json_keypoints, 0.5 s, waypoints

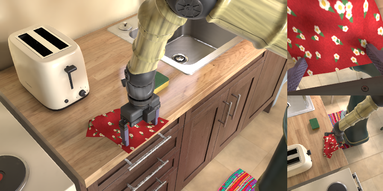R 242 -443 924, 0 0 -100, -100 1 0, 110. Camera 649 -20 1585, -53 -53 -66, -71 70 1
{"arm": {"points": [241.8, -442.7, 1043.8, 306.6, -443.5, 923.7, 176.7, -442.8, 923.9]}}

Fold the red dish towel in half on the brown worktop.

{"arm": {"points": [243.2, -436.6, 1047.0, 306.9, -436.9, 926.4, 177.1, -435.9, 927.6]}}
